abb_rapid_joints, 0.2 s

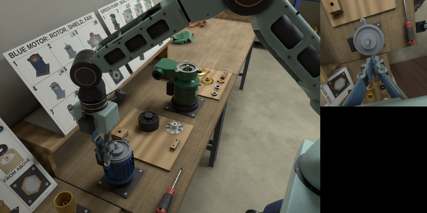R joints -1 45 31 83 -25 59 -59, 565 205 171, 1 0 -100, -99 -12 -1, 7. Torso joints 381. Camera 167 527 719, 43 -67 -61, -84 -54 -1
MoveAbsJ [-1.1,44.6,31.0,83.2,-25.2,58.7,-59.2], vmax, fine, tool0;
g_MoveTo 7.3;
Set_torso [380.9];

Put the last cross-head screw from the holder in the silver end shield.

MoveAbsJ [-1.1,45.1,30.8,83.6,-25.4,57.9,-59.1], vmax, fine, tool0;
g_MoveTo 0.4;
